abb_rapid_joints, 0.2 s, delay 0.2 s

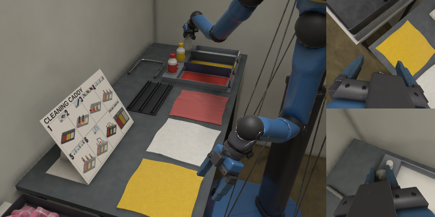R joints 86 39 56 0 -52 0, 131 -939 964, 5 -67 -74, -100 -8 1, 30. L joints 30 -11 132 11 -92 -18, 417 360 979, 50 7 -86, 14 -99 0, 94. Torso joints 740. Base. Camera 689 977 1708, -17 -81 -56, -98 20 0
T_ROB_R: MoveAbsJ [85.9,38.6,55.5,-0.1,-51.8,-0.4], vmax, fine, tool0;
T_ROB_R: g_MoveTo 29.9;
T_ROB_L: MoveAbsJ [29.6,-10.9,131.7,10.6,-92.3,-18.2], vmax, fine, tool0;
T_ROB_L: g_MoveTo 94.0;
Set_torso [739.9];
Set_base [0.0,0.0,0.0];

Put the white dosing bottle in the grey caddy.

T_ROB_R: MoveAbsJ [85.9,39.1,53.2,0.1,-50.4,-0.3], vmax, fine, tool0;
T_ROB_R: g_MoveTo 0.0;
T_ROB_L: MoveAbsJ [29.4,-10.9,131.8,10.4,-92.3,-18.0], vmax, fine, tool0;
Set_base [0.0,-0.1,0.0];
